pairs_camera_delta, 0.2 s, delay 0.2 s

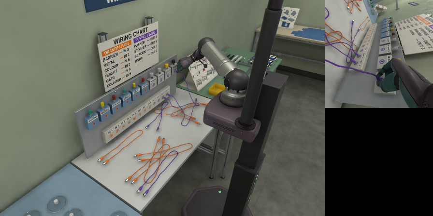R 126 -277 1809, -49 46 75, -73 26 -63, 0, tips 8 42 123, 16 60 125, 6 46 62, -10 43 56, -22 42 51. Base. Camera 1055, 0 -82 -58

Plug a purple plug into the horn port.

position x=-10 y=-4 z=+4 rotation rx=+0.2 ry=-0.3 rz=+0.1 thumb thumb_x=+11 thumb_y=+29 thumb_z=-14 index index_x=+5 index_y=-26 index_z=-12 middle middle_x=+0 middle_y=-1 middle_z=+0 ring ring_x=+0 ring_y=-1 ring_z=+0 little little_x=+0 little_y=+0 little_z=+0 | base forward=+0 left=+0 turn_left=+0.0
